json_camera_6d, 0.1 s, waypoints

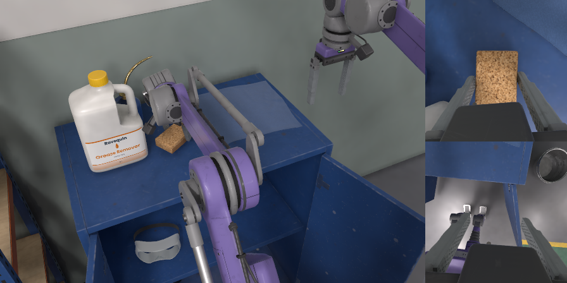R 279 -115 967, 3 76 65, 92 -28 29, 80. L -104 -29 1164, 9 43 90, 88 40 -27, 65. Camera 1680, -3 -76 -65
{"right": {"position": [0.279, -0.115, 0.967], "rotation": [-0.401, -0.591, 0.700, 0.916, -0.283, 0.285], "gripper": 0.080}, "left": {"position": [-0.104, -0.029, 1.164], "rotation": [0.475, -0.810, 0.344, 0.876, 0.397, -0.275], "gripper": 0.065}}

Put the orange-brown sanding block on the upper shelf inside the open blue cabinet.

{"right": {"position": [0.279, -0.115, 0.966], "rotation": [-0.401, -0.591, 0.700, 0.916, -0.283, 0.285], "gripper": 0.080}, "left": {"position": [-0.097, -0.027, 1.147], "rotation": [0.489, -0.804, 0.338, 0.867, 0.408, -0.285], "gripper": 0.055}}
